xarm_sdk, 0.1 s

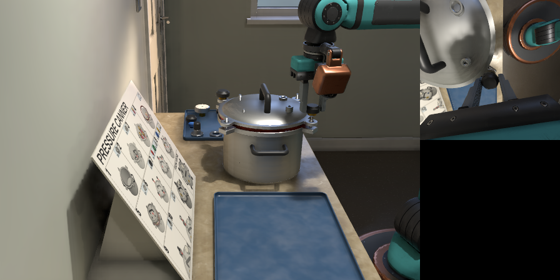R 475 87 1064, 0 0 -100, -99 -10 0, 37. Camera 820 1115 1439, -9 -91 -40, -100 9 0
arm.set_servo_cartesian([475.2, 87.2, 1064.4, 179.8, 0.0, -84.1])
arm.set_gripper_position(285)

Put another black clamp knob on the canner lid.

arm.set_servo_cartesian([475.3, 87.2, 1052.4, 179.9, 0.0, -84.1])
arm.set_gripper_position(211)
